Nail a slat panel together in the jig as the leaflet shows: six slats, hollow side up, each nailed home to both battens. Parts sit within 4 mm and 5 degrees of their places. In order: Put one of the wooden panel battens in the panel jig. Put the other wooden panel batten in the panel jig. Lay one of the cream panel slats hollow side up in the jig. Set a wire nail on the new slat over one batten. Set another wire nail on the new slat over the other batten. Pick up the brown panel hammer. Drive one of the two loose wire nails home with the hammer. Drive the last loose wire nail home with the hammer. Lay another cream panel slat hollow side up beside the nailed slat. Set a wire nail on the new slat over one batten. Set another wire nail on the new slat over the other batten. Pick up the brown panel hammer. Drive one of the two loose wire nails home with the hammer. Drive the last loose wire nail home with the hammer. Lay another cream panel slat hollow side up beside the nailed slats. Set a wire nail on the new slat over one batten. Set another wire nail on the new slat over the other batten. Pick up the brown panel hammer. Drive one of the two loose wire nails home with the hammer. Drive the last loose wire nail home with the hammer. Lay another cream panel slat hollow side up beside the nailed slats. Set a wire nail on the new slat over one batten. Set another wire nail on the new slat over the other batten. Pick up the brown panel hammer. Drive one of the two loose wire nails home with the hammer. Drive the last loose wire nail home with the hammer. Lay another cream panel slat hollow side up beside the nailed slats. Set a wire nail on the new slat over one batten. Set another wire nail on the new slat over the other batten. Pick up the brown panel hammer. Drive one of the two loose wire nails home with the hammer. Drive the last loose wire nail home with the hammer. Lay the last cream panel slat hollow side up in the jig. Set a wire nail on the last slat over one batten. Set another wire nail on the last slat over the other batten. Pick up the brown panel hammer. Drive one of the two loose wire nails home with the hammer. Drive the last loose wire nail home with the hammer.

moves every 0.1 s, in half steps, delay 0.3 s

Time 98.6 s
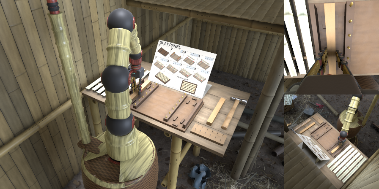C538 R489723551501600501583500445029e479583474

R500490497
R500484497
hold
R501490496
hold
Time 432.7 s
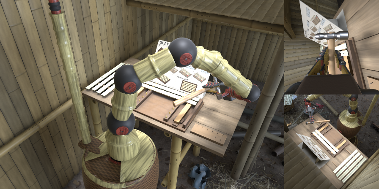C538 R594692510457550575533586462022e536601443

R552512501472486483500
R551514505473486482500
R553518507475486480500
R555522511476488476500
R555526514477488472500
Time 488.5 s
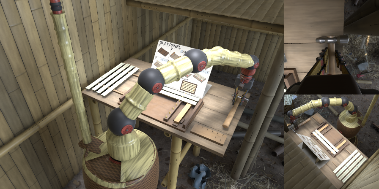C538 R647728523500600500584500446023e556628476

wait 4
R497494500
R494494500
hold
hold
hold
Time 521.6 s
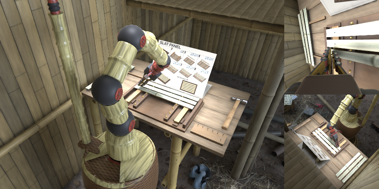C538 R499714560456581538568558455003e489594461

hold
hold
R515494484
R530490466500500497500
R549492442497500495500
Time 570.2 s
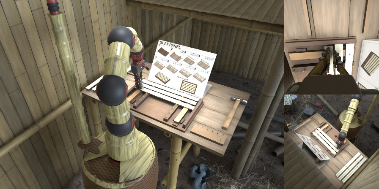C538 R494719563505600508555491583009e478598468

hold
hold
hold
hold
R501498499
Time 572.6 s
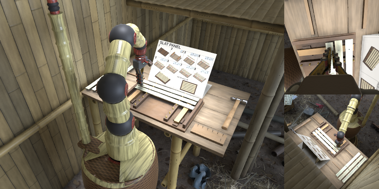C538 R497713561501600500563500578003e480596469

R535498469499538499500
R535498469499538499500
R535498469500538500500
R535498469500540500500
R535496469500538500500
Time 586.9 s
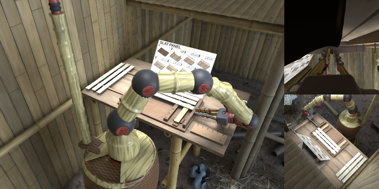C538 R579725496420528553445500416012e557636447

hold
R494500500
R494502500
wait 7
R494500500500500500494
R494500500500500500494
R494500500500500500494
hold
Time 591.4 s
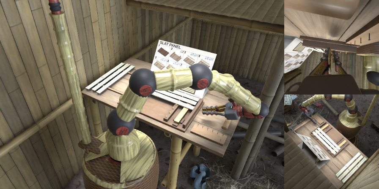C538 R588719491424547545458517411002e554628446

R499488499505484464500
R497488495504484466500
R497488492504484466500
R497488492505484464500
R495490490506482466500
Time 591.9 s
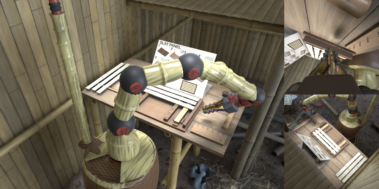C538 R589716491436568536480531407002e543617447

R492490485507478468500
R490492481504476471500
R489492477505474473500
R487492472505474473500
R485494466505474473500
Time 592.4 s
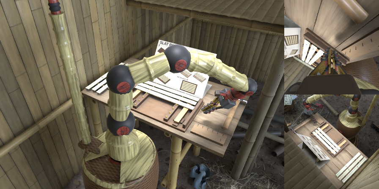C538 R588714488454583531506538408002e530608446

R484496464505474473500
R484498464505472473500
R482498466505472473500
R481498464507474474500
R482496463507474474500
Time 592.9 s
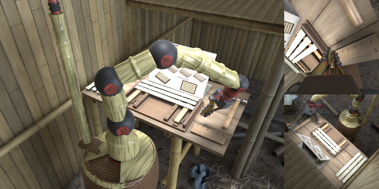C538 R585713480469591527537538415002e516602442

R482496463505474473500
R484496464505474473500
R484498464505474473500
R484498467504474474500
R487496475503480481500
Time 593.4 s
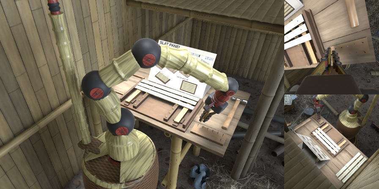C538 R582713472483595527562531428002e501598437

R501498499500500500500
hold
hold
R500498494
hold
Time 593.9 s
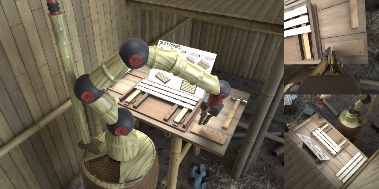C538 R579713466495596528577522440002e492597435

R499496499500500500500
hold
R499496499
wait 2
R499498501
R506498511
R514496523
R521494534
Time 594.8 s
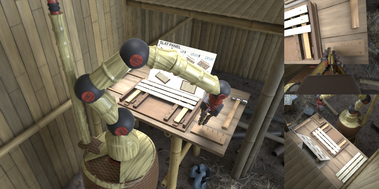C538 R579714467494596528577522441002e492597435

R522494538
R521494534
R517496526
R508496515
hold
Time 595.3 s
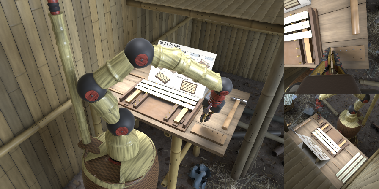C538 R583714473494596528577522440002e497598437

R497496500
hold
hold
hold
hold
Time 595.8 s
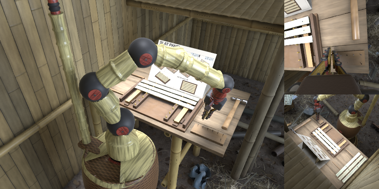C538 R586713477494596528577522441002e499598438

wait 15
R499496499
R501498493
R509500481501498499500
R516502466501498496500
R521504455501496496500
R524508446501496496500
R525510439500496494500
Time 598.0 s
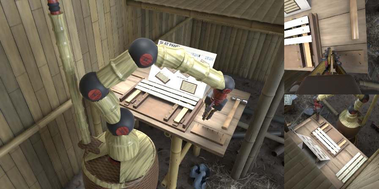C538 R587714476494596529578522441002e500598438

R523512438501496493500
R516512442500496494500
R513510452500496494500
R509506465
R504502480
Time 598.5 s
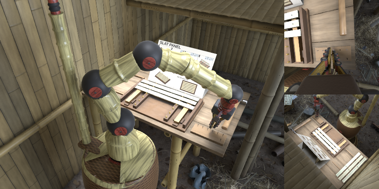C538 R593716461497595530581520444002e504600435

R499498492499500499500
hold
hold
hold
R499508499
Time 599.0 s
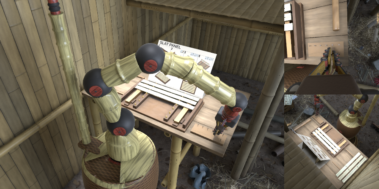C538 R596719453499595530582518446002e506601433

R499518499
R497520500
R497512500
R497506500
R496502499
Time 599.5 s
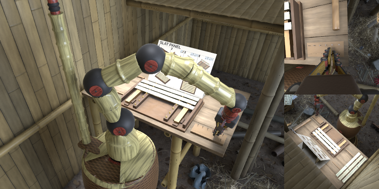C538 R596720453499596530582518446002e506602433

hold
hold
hold
hold
hold
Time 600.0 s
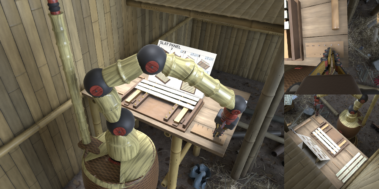C538 R596723453499595530582517446002e507602433

R492502503
R488502505
R483502507
R483502507
R488504505
hold
R494504500
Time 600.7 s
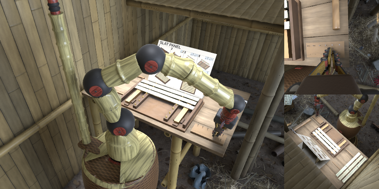C538 R595722454500596530582517446003e506602433

hold
hold
R494498500
R494492500
R500492497
R505492494
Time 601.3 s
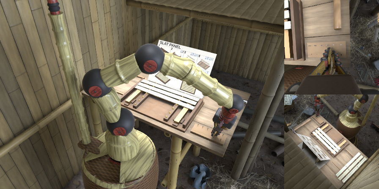C538 R594722454499596530582517446002e505602433

R505494494
hold
hold
hold
hold
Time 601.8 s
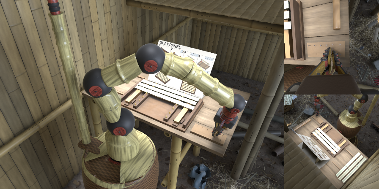C538 R595721454499595530582518446002e506601433

hold
hold
R500500497
R504500496
hold
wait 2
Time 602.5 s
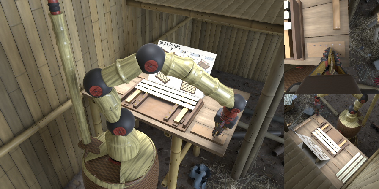C538 R595721454499596530582518446002e506601433

hold
hold
R499500499
R499502499
R497504500
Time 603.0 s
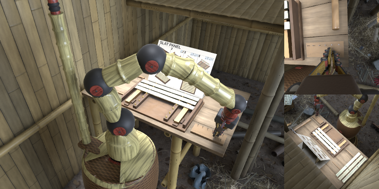C538 R596722453499596530582518446002e507602433

R497502500
hold
hold
hold
hold
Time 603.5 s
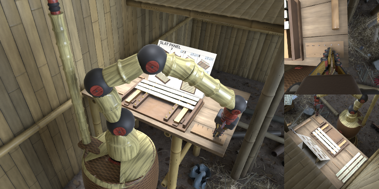C538 R596723453499596530582517446002e507602433

hold
R496504499
hold
R496506499
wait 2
R496502502
hold
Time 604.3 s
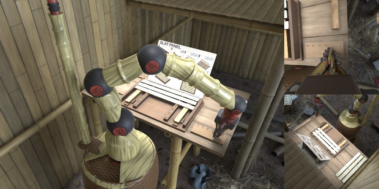C538 R596723453499595530582517446002e507602433

hold
hold
hold
R497498500
hold
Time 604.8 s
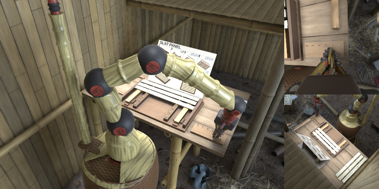C538 R596724453499596529582517446002e507602433

R497500500
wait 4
R497496500500500500514
R497496500500500500505
hold
hold
R499496499
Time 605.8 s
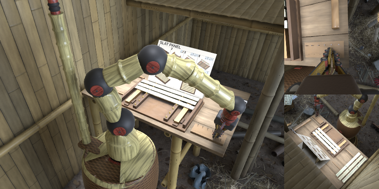C538 R596724453499596529582518446002e508602433

hold
hold
hold
R497490500
R497482500
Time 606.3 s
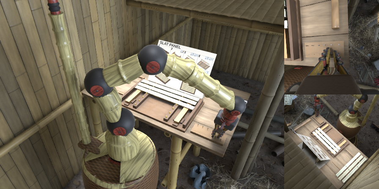C538 R596724453499596529582518446011e508602433

R499478499
R499482499
R499488499
hold
hold
hold
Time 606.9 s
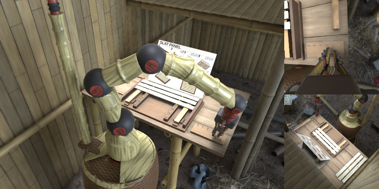C538 R596721453499596529582518446011e506601433

R497498500496498504500
R496500499494496510500
R497502500491496516500
R499504499490496518500
R497506500492498512500
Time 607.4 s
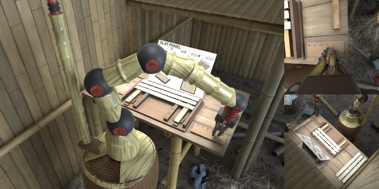C538 R596721453497596528582518446011e507601433

R496510499498500506500
R496512499499500501500
R497512500
R499508501
hold
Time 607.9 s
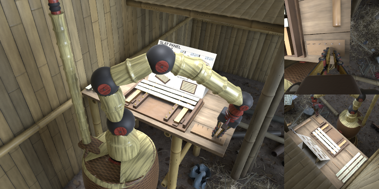C538 R596723453486597522581524447011e515603435

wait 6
R499496499500500500489
hold
hold
hold
hold
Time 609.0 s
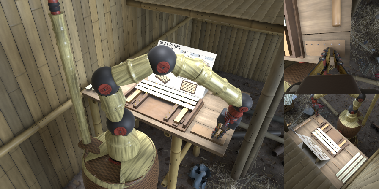C538 R596725453486597522581524447011e516604435

hold
hold
hold
hold
hold
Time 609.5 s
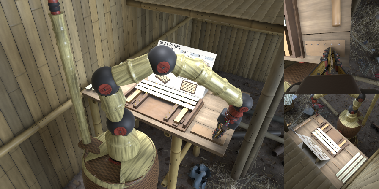C538 R596725453486597522581524447004e516604435

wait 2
R496486499
R496476499
R497462500
R496452502
R487434512
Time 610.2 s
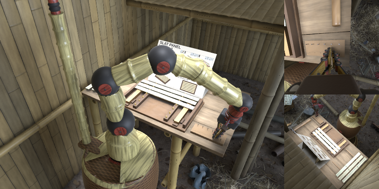C538 R596725453486597522581524447002e516604435

R471426527
R449446551e444480512
R431478572499498499500e441488515
R422498583
R422496583500500500500
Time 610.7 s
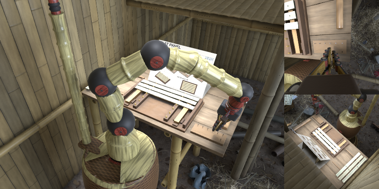C538 R593711456486597522581523446002e508598435

R421498580501500499500
R421498580501500499500
R421498580500500500500
R421498580500500500500
R423498581501500499500
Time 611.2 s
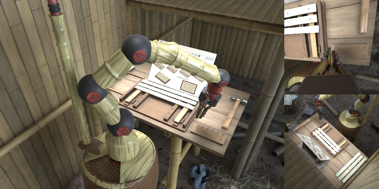C538 R576709474488597520582521446002e492594438

R423498581501500499500
R421498580500500500500
R421498580500500500500
R423498581501500499500
R423498581501500499500
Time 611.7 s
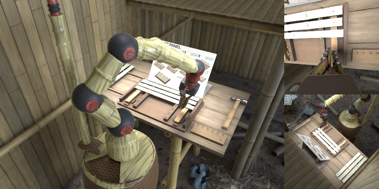C538 R554709498491598519582518446002e481593438

R424498580500500500500
R424498580500500500500
R426498581
R424498580501498499500
R424496580
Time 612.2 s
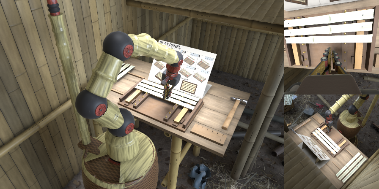C538 R534709519493598517582515445002e478591438

R423498581500500500500
R423498581500500500500
R426498581
R431498575501500499500
R436502566
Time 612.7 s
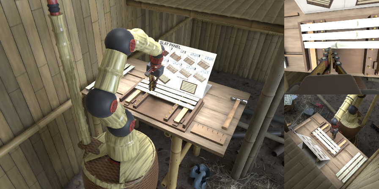C538 R513708541495599516583513446002e479591446

R456512544
R480518522
R495514506
hold
R500498497500500500500
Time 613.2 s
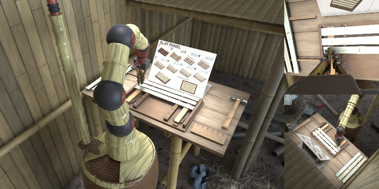C538 R496710559496599515583511446002e479592458

hold
hold
hold
hold
hold
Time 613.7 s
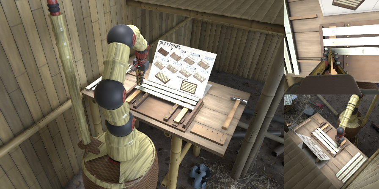C538 R495712560496599515583512446002e479593459

hold
R504498496
hold
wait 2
R503504500500500503500
R506510500500500506500
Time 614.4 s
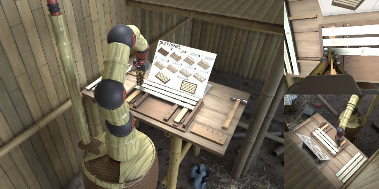C538 R496712560496599515583512446002e479593459

R506514500
R501510499
hold
hold
hold
hold
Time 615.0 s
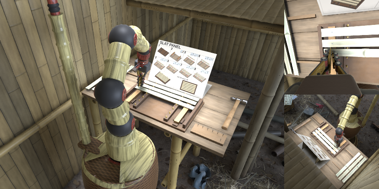C538 R497714561493599515583514446002e480594461

hold
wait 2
R500506494503500505500
R500508494506500508500
R501510493508500512500
R499512492509500514500
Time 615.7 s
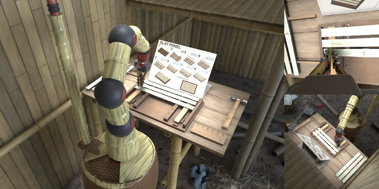C538 R497714561493599516583514446002e480594461

R499512492508500512500
R498512493506500511500
hold
hold
R497512495
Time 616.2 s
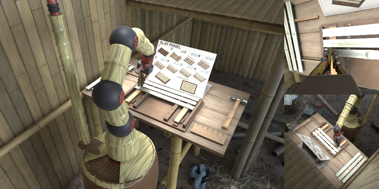C538 R497715560483596523580527447002e481594459

hold
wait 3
R498514493503500505500
R498516493506500511500
R497516492508500515500
R497518492508500515500
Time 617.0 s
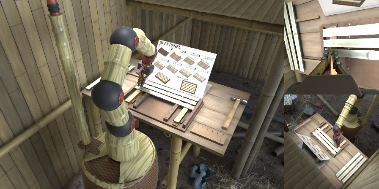C538 R497715560481595524580529448002e482595458

R495518493507500514500
R495520493506500511500
R494520495502500507500
R494518495500500503500
hold
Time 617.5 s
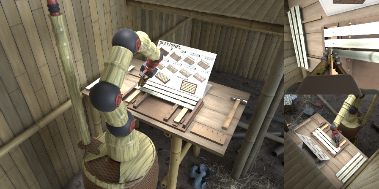C538 R498715560470590532575543451003e484596457

hold
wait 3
R493520496500500503500
R493520496502500507500
R494522495505500510500
R493522493506500511500
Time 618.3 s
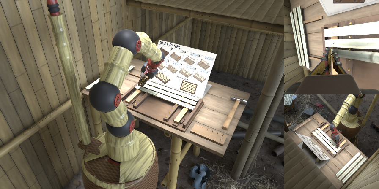C538 R498715559468589533574545451003e484597457

R491524495506500511500
R491524495503500508500
hold
hold
hold
